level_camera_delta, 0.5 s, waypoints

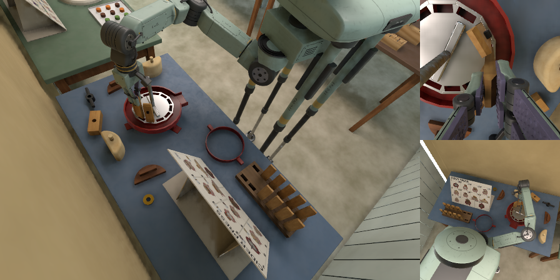R -204 632 525, 0 100 -1, -51 -1 -86, 11. Base. Camera 840, 10 86 50, 99 -12 0

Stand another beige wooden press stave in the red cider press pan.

R502508500500500500489 B500500500
